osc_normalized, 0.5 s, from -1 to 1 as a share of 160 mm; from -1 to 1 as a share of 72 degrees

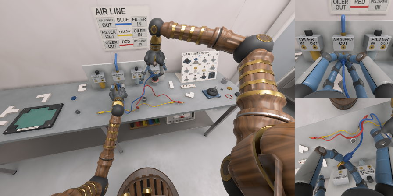R 698 -159 271, 0 0 -100, 85 53 0, 10, tips 0 -15 161, 115 0 177, 0 15 161, -126 0 173. L 793 115 139, 100 2 -8, 7 -71 70, 11, tips 0 13 178, 15 0 178, 0 -17 178, -15 0 178. Base. Camera 116 -15 670, 68 -11 -73, -17 -99 0

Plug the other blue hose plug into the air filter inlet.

[0.000, 0.000, 0.000, 0.000, 0.000, 0.000, 1.00, 0.000, 0.000, 0.000, 0.000, 0.000, 0.000, 0.000, 0.000, 0.000, 0.000, 0.000, 0.000, 0.160, 0.005, 0.018, 0.000, 0.000, 0.000, 1.00, 0.000, 0.000, 0.000, 0.000, 0.000, 0.000, 0.000, 0.000, 0.000, 0.000, 0.000, 0.000, 0.000, 0.000, 0.000]
